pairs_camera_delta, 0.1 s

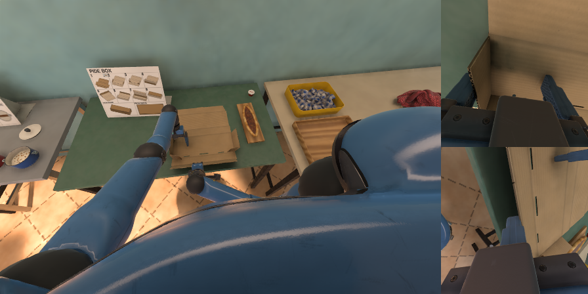R -110 110 784, -7 -14 99, -10 -98 -14, 0. L -254 -16 898, 1 72 69, 99 -9 8, 94. Base. Camera 800, 0 -48 -88

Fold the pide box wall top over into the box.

R: position x=-3 y=-11 z=-1 rotation rx=+0.1 ry=-0.3 rz=+0.2 grip=+1 | L: position x=+0 y=+11 z=+10 rotation rx=-1.0 ry=-2.3 rz=+0.9 | base forward=+0 left=+0 turn_left=+0.0
